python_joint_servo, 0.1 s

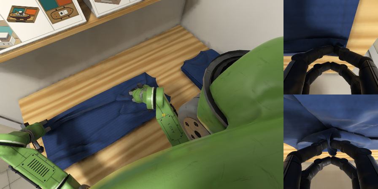R joints -3 -36 16 136 150 93 65, 403 -186 868, 62 0 -79, 0 100 0, 0, tips 18 -10 144, 18 6 143, -18 5 142, -18 -5 142. L joints 21 -16 20 114 157 107 37, 482 303 839, 53 0 -85, 0 100 0, 0, tips 18 9 145, 18 -2 142, -18 -5 143, -18 5 142. Torso joints 682. Base. Camera 86 -32 1510, 40 -24 -89, -51 -86 0
right.servo_j([-0.060, -0.631, 0.282, 2.379, 2.620, 1.629, 1.140])
right.gripper.move(0.000)
right.move_thumb(0.018, -0.010, 0.144)
right.move_index(0.018, 0.006, 0.143)
right.move_middle(-0.018, 0.005, 0.142)
right.move_ring(-0.018, -0.005, 0.142)
left.servo_j([0.374, -0.273, 0.342, 1.991, 2.745, 1.862, 0.648])
left.gripper.move(0.000)
left.move_thumb(0.018, 0.009, 0.145)
left.move_index(0.018, -0.002, 0.142)
left.move_middle(-0.018, -0.005, 0.143)
left.move_ring(-0.018, 0.005, 0.142)
torso.move(0.682)
base.move(0.000, 0.000, 0.000)

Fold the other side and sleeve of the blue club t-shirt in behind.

right.servo_j([-0.057, -0.648, 0.265, 2.386, 2.636, 1.595, 1.152])
right.move_thumb(0.018, 0.013, 0.131)
right.move_index(0.018, -0.025, 0.122)
right.move_middle(-0.018, -0.024, 0.123)
right.move_ring(-0.018, 0.024, 0.123)
left.servo_j([0.376, -0.273, 0.339, 1.989, 2.748, 1.856, 0.648])
left.move_thumb(0.018, -0.016, 0.130)
left.move_index(0.018, 0.024, 0.123)
left.move_middle(-0.018, 0.025, 0.123)
left.move_ring(-0.018, -0.025, 0.122)
